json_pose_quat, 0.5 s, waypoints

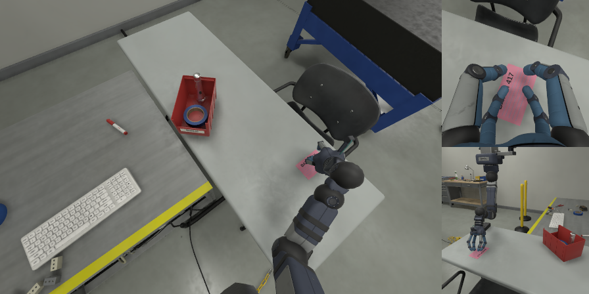R 181 -490 797, 20 -55 -81, -86 30 -42, 45, tips 0 -31 147, 30 0 146, 0 30 146, -30 0 146. Base. Camera 246 -33 1418, 31 -22 -93, -58 -81 0
{"arm": {"position": [0.181, -0.490, 0.797], "rotation": [0.065, 0.511, -0.803, 0.300], "gripper": 0.045, "thumb": [0.000, -0.031, 0.147], "index": [0.030, 0.000, 0.146], "middle": [0.000, 0.030, 0.146], "ring": [-0.030, 0.000, 0.146]}, "base": [0.000, 0.000, 0.000]}

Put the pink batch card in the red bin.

{"arm": {"position": [0.181, -0.489, 0.775], "rotation": [0.066, 0.513, -0.804, 0.295], "gripper": 0.046, "index": [0.031, 0.000, 0.147], "middle": [0.000, 0.030, 0.147], "ring": [-0.031, 0.000, 0.147]}}
